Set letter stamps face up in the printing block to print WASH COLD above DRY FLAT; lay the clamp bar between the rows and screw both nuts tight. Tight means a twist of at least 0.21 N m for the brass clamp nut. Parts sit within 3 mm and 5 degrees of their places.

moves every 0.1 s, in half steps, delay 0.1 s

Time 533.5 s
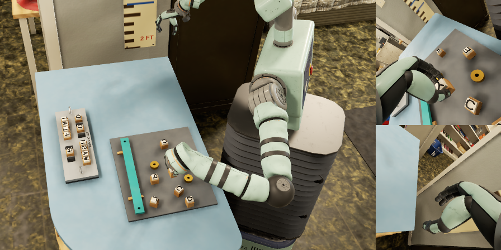C546 R498787655500600499405500530047t512510604i517570605m504569605e573742703 L509805489502600500540500408021t513477604i517444605m503444605e585771448

L425498528501464502500
L425496528501464502500
L427494527501464504500
L427496527501464504500e438478509
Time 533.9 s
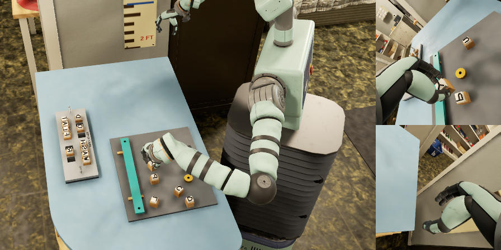C546 R498787655500600499405500530047t512510604i517570605m504569605e573741703 L492805495502600500563499423021t513477604i517444605m503444605e572768448

L425496528499464503500
L427496527499464503500
L429496527501464502500
L429494527501464502500e429484527
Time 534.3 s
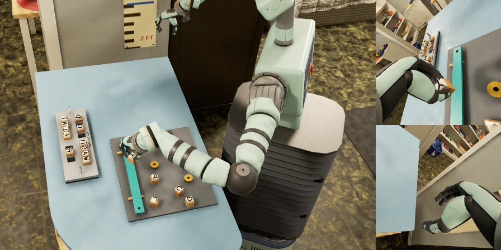C546 R498787655500600499405500530047t512510604i517570605m504569605e573741703 L477805500502600500580499440021t513477604i517444605m503444605e557760451

L427494527499462504500
L427494527499462504500
L429494527501464502500t500481494
L427496527499466503500
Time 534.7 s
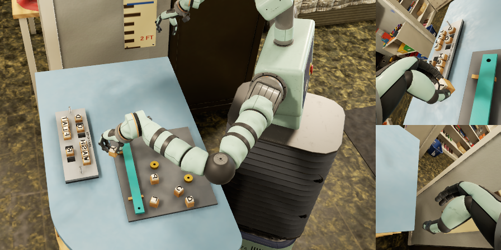C546 R498787655500600499405500530047t512510604i517570605m504569605e573741703 L459804507501600501595499468021t513477604i517444605m503444605e542760457

L426498530499464503500
L426498530499464503500
L427496529499464503500
L427496529499464503500
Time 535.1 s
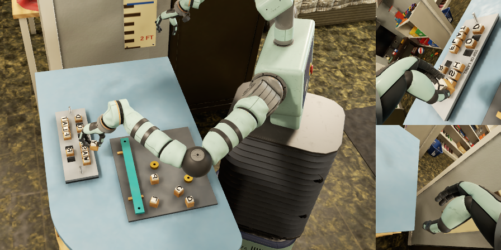C546 R498787655500600499405500530047t512510604i517570605m504569605e573741703 L442805512501600501600499495021t512477604i517444605m503444605e527768470

L427496527499466503500
L433500528499468503500
L439506526497470503500
L459514517497480503500
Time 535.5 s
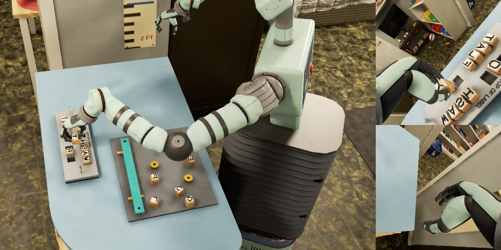C546 R498787655500600499405500530047t512510604i517570605m504569605e573741703 L428805517501600502598498518020t512477604i517444605m503444605e514771487

L486522509499492503500
L499522503
L503518501499500503500
L504510501
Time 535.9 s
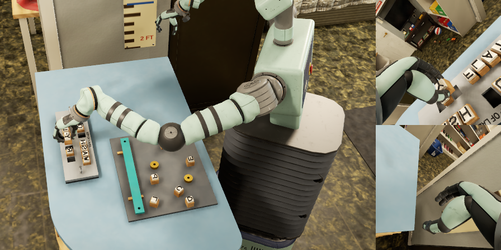C546 R498788656500600499405500530047t512510604i517570605m504569605e574741703 L420810520500600501595499530020t512477604i517444605m503444605e510772495

hold
L503496501
hold
hold
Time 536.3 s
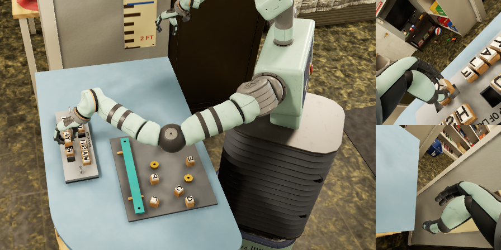C546 R498787656500600499405500530047t512510604i517570605m504569605e573741703 L420811520500600500596500530020t512477604i517444605m503444605e510773495

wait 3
L504494499
hold
hold
L503502501e494512502
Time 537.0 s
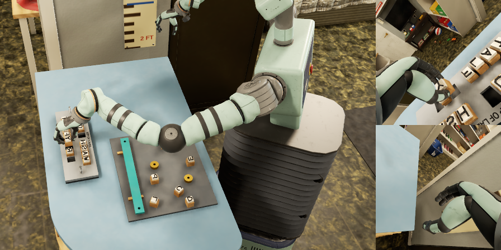C546 R498787655500600499405500530047t512510604i517570605m504569605e573741703 L420811520500600500596500530020t512477604i517444605m503444605e510773495

L503506501500502500500
L502512499500504500500
L502512499500504500500
L506516498
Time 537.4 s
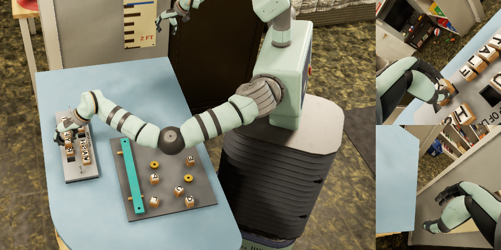C546 R497787656500600499405500530047t512510604i517570605m504569605e573742703 L420814520500600500596500528020t512477604i517444605m503444605e510775494

L504510501
L503504501
hold
hold
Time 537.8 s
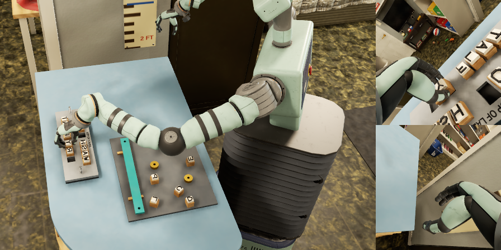C546 R498787655500600499405500530047t512510604i517570605m504569605e573742703 L420816520500600500596500527020t512477604i517444605m503444605e510776494

L504496499
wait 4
L502496499
hold
hold
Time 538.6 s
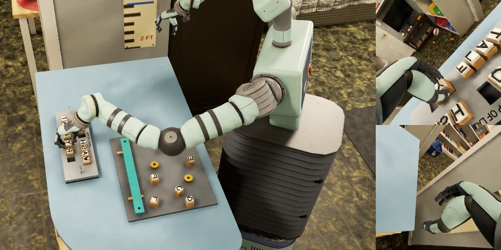C546 R498787655500600499405500530047t512510604i517570605m504569605e573742703 L420816520500600500596500527020t512477604i517444605m503444605e510776494

hold
L502498499
hold
L503500501
hold
L504500499
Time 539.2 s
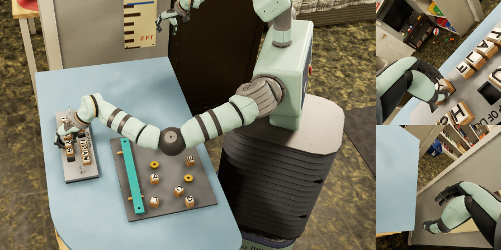C546 R498787655500600499405500530047t512510604i517570605m504569605e573742703 L420817520500600500596500527020t512477604i517444605m503444605e510776494

hold
hold
L502500499t502481494i500511497m501508497
hold
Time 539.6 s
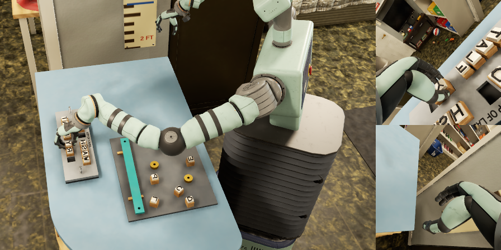C546 R498788656500600499405500530047t512510604i517570605m504569605e573742703 L420817520500600500596500527020t512477604i517444605m503444605e510777494

hold
hold
hold
L503498501
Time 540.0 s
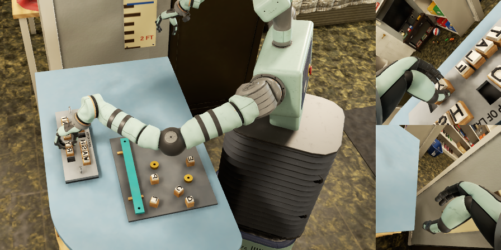C546 R498787655500600499405500530047t512510604i517570605m504569605e573742703 L420817520500600500596500527020t513477604i518444605m503444605e510777494

L503500501
L502500499
L504500499
hold
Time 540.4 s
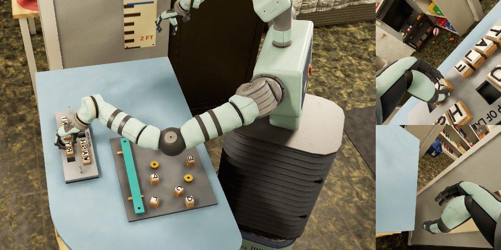C546 R498787656500600499405500530047t512510604i517570605m504569605e573742703 L420818520500600500596500527020t513477604i518444605m503444605e510777494

L502498499
L502500499
hold
L503500501
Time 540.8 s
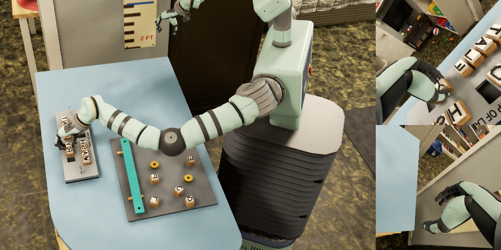C546 R498787656500600499405500530047t512510604i517570605m504569605e573742703 L420819520500600500596500527020t513477604i518444605m503444605e511777494

hold
L502500499
hold
hold
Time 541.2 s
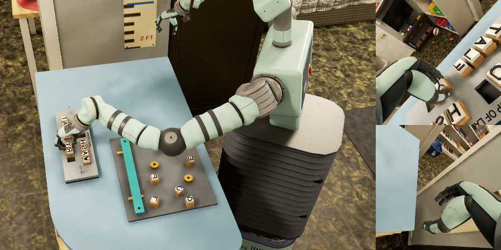C546 R498787656500600499405500530047t512510604i517570605m504569605e573742703 L420819520500600500596500527020t513477604i518444605m503444605e511777495

hold
L502498499t501490498i500505499m500504499
Lt500499500i500500501m500501500
Lt500501500i500499500m500499500
Lt500501500i500498500m500498500
Lt500502500i500498500m500497500
Lt500502500i500497500m500497500
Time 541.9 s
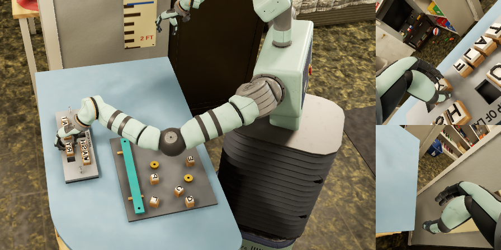C546 R498788656500600499405500530047t512510604i517570605m504569605e573742703 L420819520500600500596500527025t513480605i518442605m503443605e511777495

Lt500503500m500497500
hold
hold
Li500499500m500499500
L503492501
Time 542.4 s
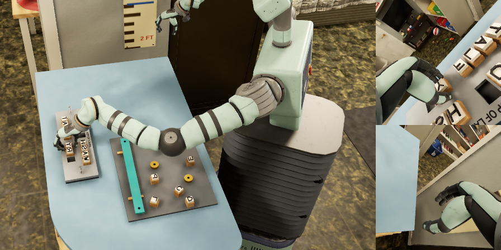C546 R498787655500600499405500530047t512510604i517570605m504569605e573742703 L420819520500600500596500527030t513483605i518440605m503439605e511777495

L503488501i500499500
L504482501
L504476501
L504470501
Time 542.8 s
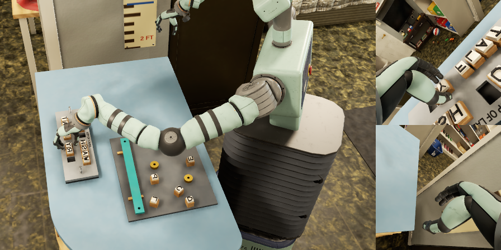C546 R498787655500600499405500530047t512510604i517570605m504569605e573742703 L420817520500600500596500527031t513483605i518439605m503439605e511777494

L504466499
L502472499
L503484501
hold
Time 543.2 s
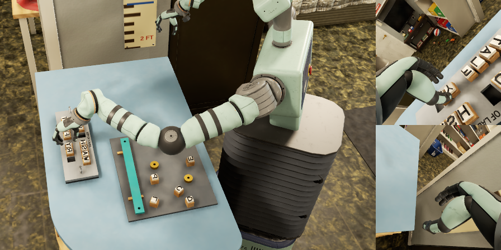C546 R498787655500600499405500530047t512510604i517570605m504569605e573742703 L420812520500600500596500527032t513483605i518439605m503439605e510775494

hold
L506484498
L511470494
L524458488500504500500
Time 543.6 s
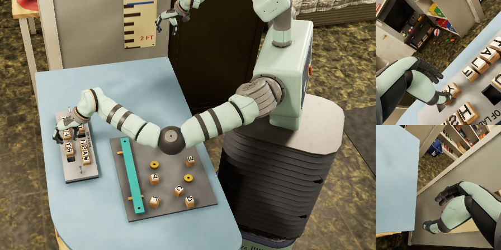C546 R498788655500600499405500530047t512510604i517570605m504569605e573742703 L421810520500600500596500527032t513483605i518439605m503439605e510774493

L539452483501510502500t500501500i500498500m500498500
L555464474500518500500
L569480467500524500500i500499500
L579492464502530499500t500501500
